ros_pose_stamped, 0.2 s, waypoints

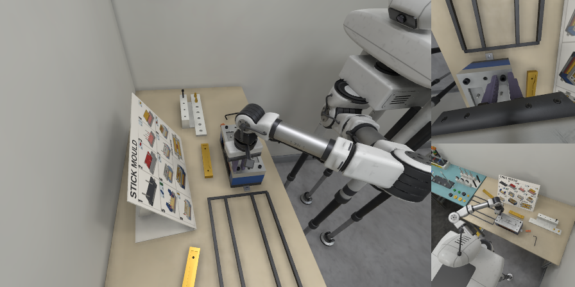R 628 93 972, 0 0 -100, 100 10 0, 21. Base. Camera 813 497 1564, -16 -65 -74, -98 18 5
pose: {position: {x: 0.6277, y: 0.0930, z: 0.9715}, orientation: {x: 0.671, y: 0.741, z: 0.001, w: 0.003}}
gripper: {position: 0.0211}
base: {forward: 0.0000, left: 0.0000, turn_left: 0.000}

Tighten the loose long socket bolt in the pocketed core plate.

pose: {position: {x: 0.6275, y: 0.0927, z: 0.9707}, orientation: {x: 0.661, y: 0.751, z: 0.001, w: 0.003}}
gripper: {position: 0.0035}
base: {forward: 0.0001, left: -0.0001, turn_left: 0.000}
